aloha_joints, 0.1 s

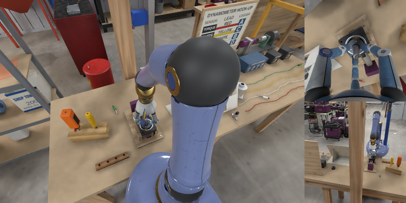R joints 5 6 3 132 2 45 -33, 368 -3 140, -4 3 -100, 86 51 -2, 33, tips 0 -24 147, 22 13 146, -21 12 146. Torso joints 593. Base. Camera 11 121 733, 59 -25 -77, -39 -92 0
[0.079, 0.102, 0.052, 2.295, 0.029, 0.781, -0.581, 0.23, 0.000, -0.024, 0.147, 0.022, 0.013, 0.146, -0.021, 0.012, 0.146, 0.593, 0.000, 0.000, 0.000]

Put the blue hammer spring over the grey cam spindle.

[0.079, 0.082, 0.052, 2.286, 0.029, 0.810, -0.581, 0.23, 0.000, -0.024, 0.146, 0.022, 0.012, 0.146, -0.021, 0.012, 0.146, 0.593, 0.000, 0.000, 0.000]
